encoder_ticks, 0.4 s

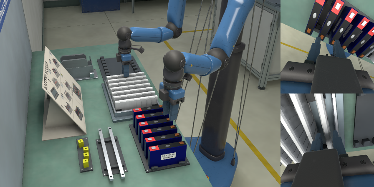R joints 2 -3 107 0 -105 19, 417 -225 78, 0 0 -100, -35 -94 0, 28. L joints 13 25 91 0 -114 -16, 564 324 187, 3 1 -100, -6 -100 -1, 33. Torso joints 832. Base. Camera 1218 1067 895, -48 -70 -53, -82 57 0
2067,2018,3268,2049,858,2262,28,2191,2331,3078,2048,755,1868,33,832,0,0,2048

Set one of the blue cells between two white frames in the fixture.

2210,2009,3344,2049,792,2251,28,2071,2267,3121,2046,762,1895,33,832,0,0,2048
